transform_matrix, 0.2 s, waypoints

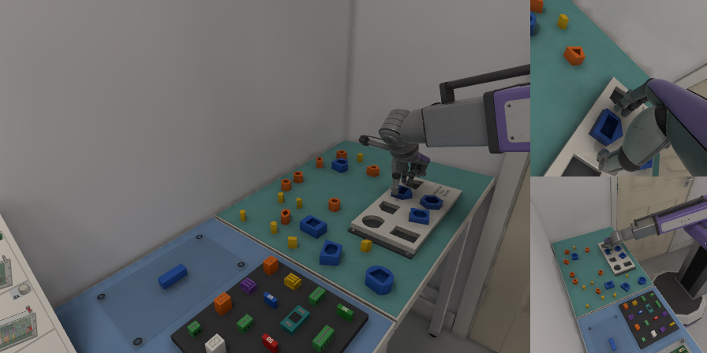R 579 -301 796, -2 0 -100, 3 -100 0, 60, tips 15 8 122, 23 83 123, 6 83 123, -8 29 69, -17 31 59. Base. Camera 278 510 1272, 63 -62 -47, -72 -69 -6
matrix: 0.999 0.032 -0.020 0.579 0.032 -1.000 -0.001 -0.301 -0.020 0.001 -1.000 0.796; gripper: 0.060; thumb: 0.015 0.008 0.122; index: 0.023 0.083 0.123; middle: 0.006 0.083 0.123; ring: -0.008 0.029 0.069; little: -0.017 0.031 0.059
base: 0.000 0.000 0.000

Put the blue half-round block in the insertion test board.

matrix: 0.999 0.027 -0.020 0.553 0.027 -1.000 -0.002 -0.202 -0.020 0.001 -1.000 0.796; gripper: 0.061; thumb: 0.015 0.010 0.122; index: 0.023 0.085 0.123; middle: 0.006 0.086 0.123; ring: -0.008 0.032 0.078; little: -0.018 0.033 0.068
base: 0.000 0.001 -0.001
